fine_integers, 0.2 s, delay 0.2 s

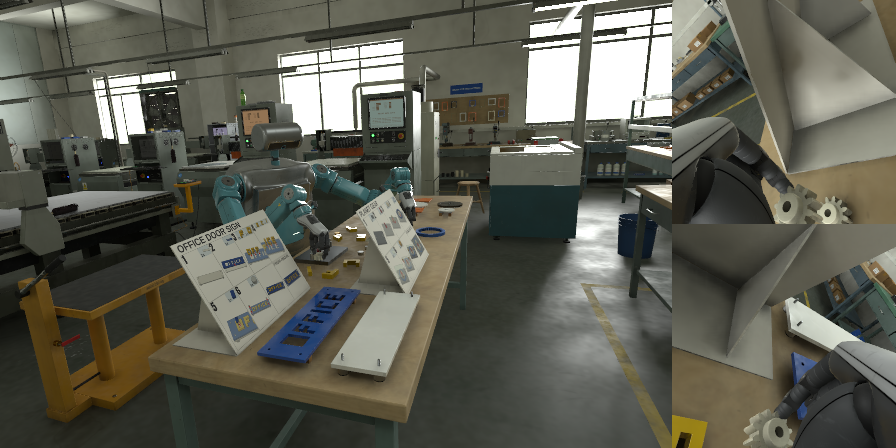R 626 -175 100, 0 0 -100, 100 0 0, 21, tips 15 20 124, 15 67 125, 7 45 63. L 602 307 101, 1 1 -100, -90 45 -1, 20, tips 15 -21 124, 15 -68 125, 7 -44 67. Base. Camera 1690 -970 518, -75 62 -23, 64 76 -6
62606,-17454,9995,22210,22219,-18,2056,1526,2039,12444,1528,6702,12537,656,4486,6268,60229,30675,10148,-16447,26566,9,2011,1515,-2061,12400,1537,-6772,12536,670,-4372,6703,0,0,0

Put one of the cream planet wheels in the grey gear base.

62616,-17459,9973,22210,22220,-47,562,1522,2816,12283,1642,5879,12339,657,4460,6324,52153,22306,10003,-9051,30067,-65,405,1583,-3453,12148,1715,-5445,12191,671,-4407,6496,-3,-2,1
